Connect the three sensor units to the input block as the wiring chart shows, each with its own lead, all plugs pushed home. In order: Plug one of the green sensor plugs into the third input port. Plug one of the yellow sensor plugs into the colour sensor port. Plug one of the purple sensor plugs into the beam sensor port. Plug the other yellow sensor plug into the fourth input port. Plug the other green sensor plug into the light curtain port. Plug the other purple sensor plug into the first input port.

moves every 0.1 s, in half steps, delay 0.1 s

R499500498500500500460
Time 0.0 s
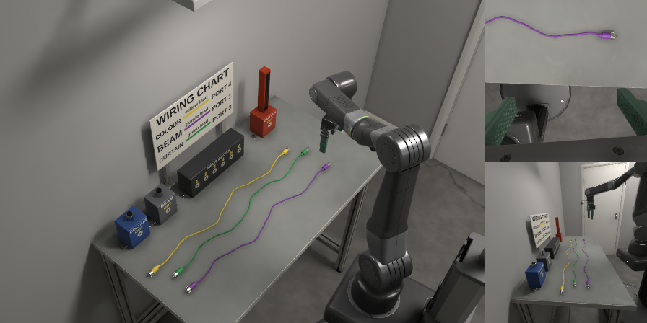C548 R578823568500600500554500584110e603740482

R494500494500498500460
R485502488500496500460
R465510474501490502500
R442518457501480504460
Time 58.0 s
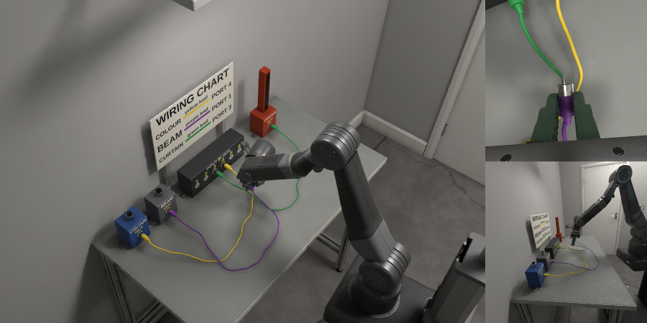C548 R508874558485597521580499560015e563755496

R386514479498472501500
R397516490500484500500
R414516503
R435512513
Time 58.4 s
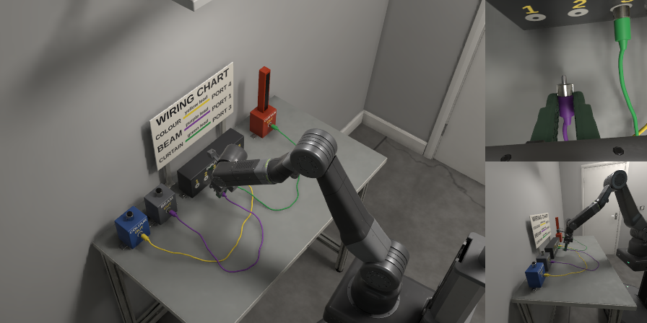C548 R484877553481597517565499576015e550763496

R459508517499500503500
R479506514
R494502506
hold
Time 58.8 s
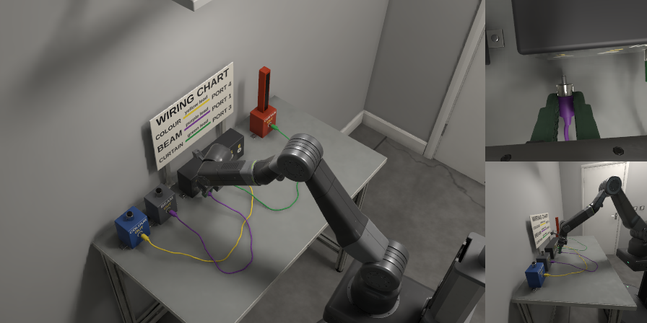C548 R474880556480597516564500576015e544769499

hold
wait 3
R503498501
hold
R503500501
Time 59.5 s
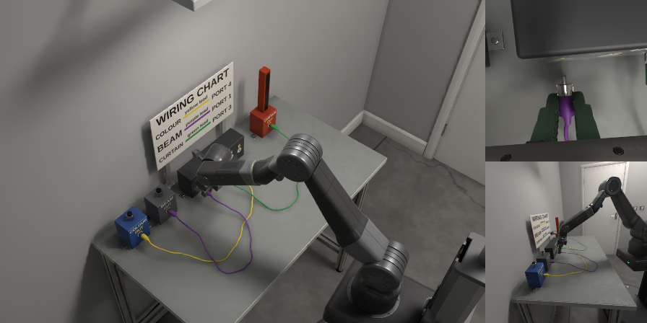C548 R473880556480597517564500576015e544769499

hold
hold
hold
R499496503
R496496506
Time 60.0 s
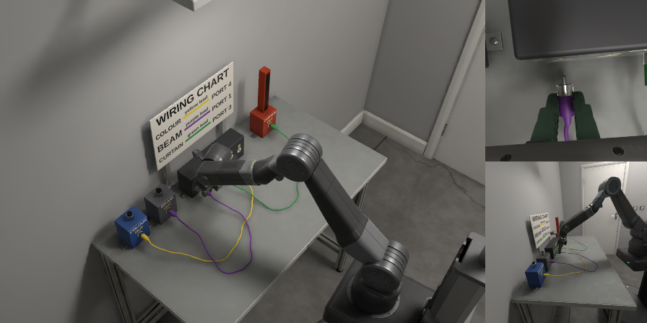C548 R474880556480597517564500576015e544769499

R490498508
R488498509
R489498510
R489498510
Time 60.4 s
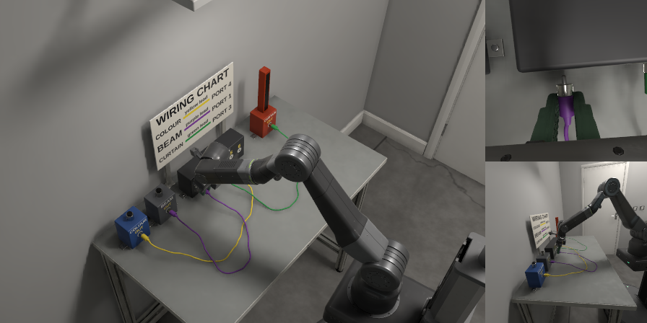C548 R471880558480597516564500576015e542771500

R491498510
R489498510
R487498511
R487498511
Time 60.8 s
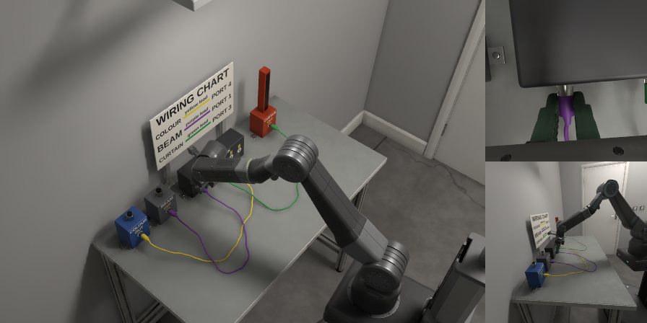C548 R470880559481597516564500577015e541773501

R489498510
R494498506
R499498503
R503500497
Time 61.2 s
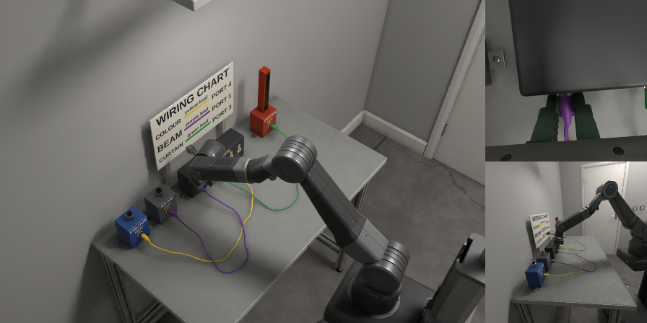C548 R469880560481597516564500577015e540774502

R505500496
hold
hold
R504498499500500500517
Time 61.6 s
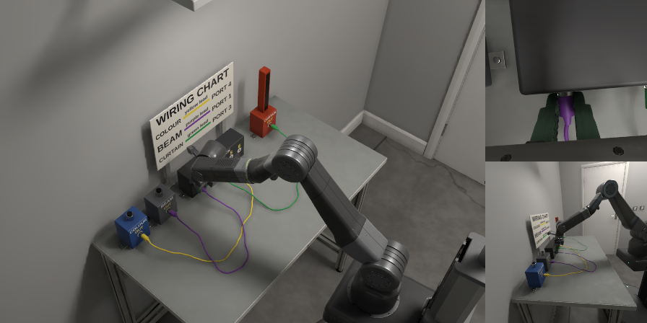C548 R469880560480596517564500576015e541773501

hold
hold
hold
hold
hold
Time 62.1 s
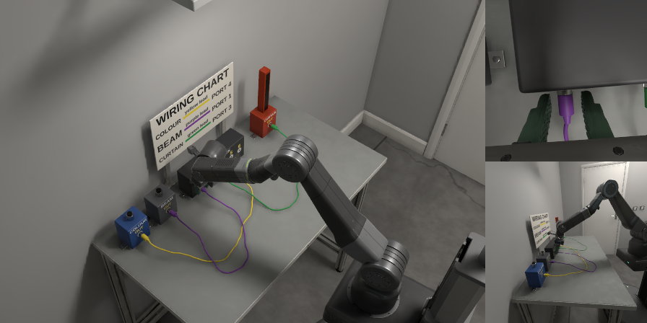C548 R469880560480597517564500576032e541772501

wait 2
R505490496
R512478491
R529458479
R548442468500500500540
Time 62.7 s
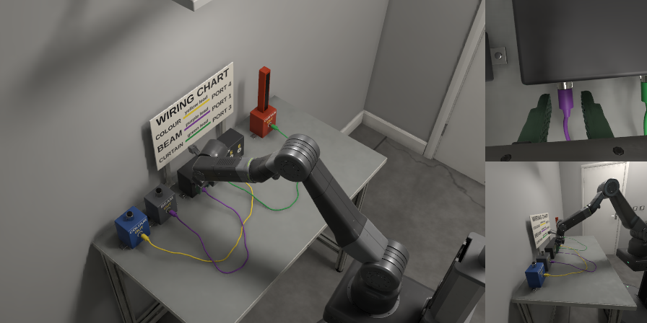C548 R471877559480597517564500576032e542771500

R569436456500500500540
R584438451500500500540
R596442448500500500540
R601446449499500498540
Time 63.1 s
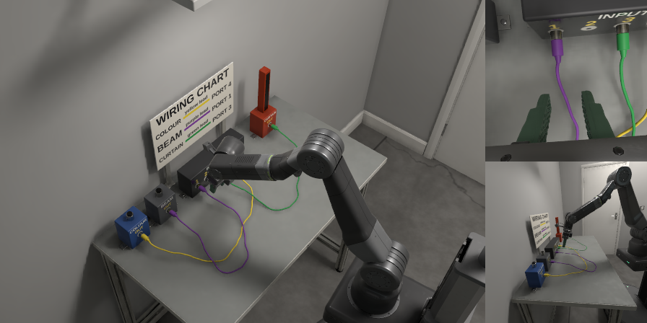C548 R486864549479596517564500577045e556758492

R601448451499500498540
R603450455499500498538
R597454461
R581462466
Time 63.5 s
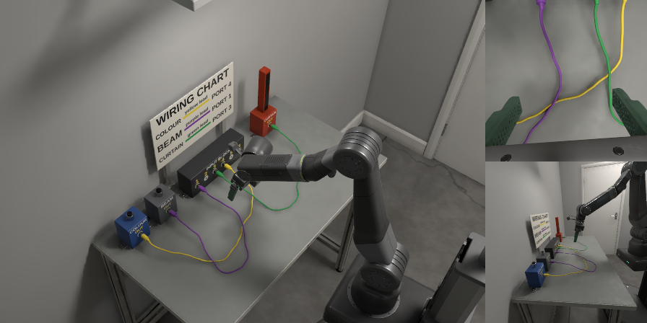C548 R507853539480596517564500577109e576746482

R556474478
R532486488
R513494495
R504498499
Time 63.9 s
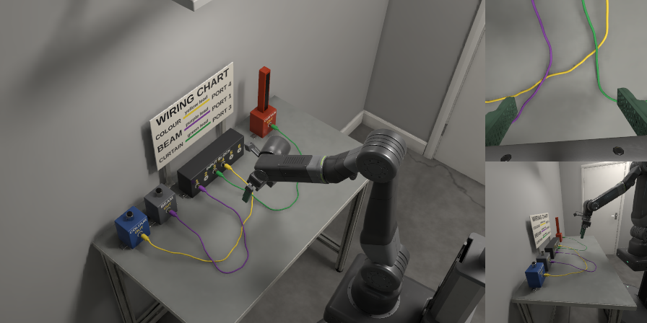C548 R517848535480597517564500577110e589742476

hold
hold
hold
hold
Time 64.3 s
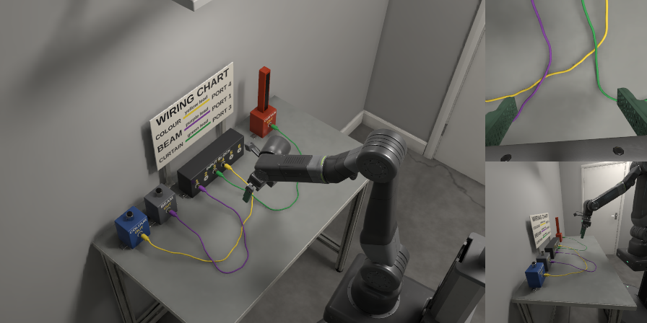C548 R517848535480597517564500576110e589742476

hold
hold
hold
hold
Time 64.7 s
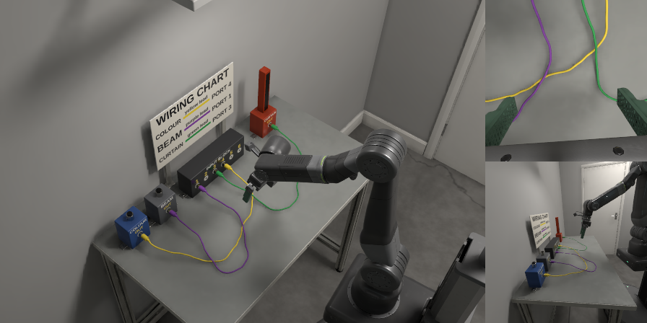C548 R517848535480597517564500576110e589742476

done
